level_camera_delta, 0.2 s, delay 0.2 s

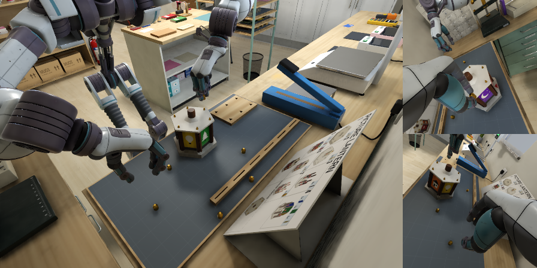R -180 423 352, 0 100 0, 87 0 50, 42, tips 22 27 153, 30 89 154, 6 89 154. L -20 422 705, -2 100 -3, 50 4 87, 3, tips 22 -40 154, 24 -72 155, 9 -56 79. Base. Camera 610, -4 66 75, 100 7 0

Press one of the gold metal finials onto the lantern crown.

R500499499500500500500t500500500i500500500m500500500 L442508486500500500497t500494498i501506499m500501502 B500500500
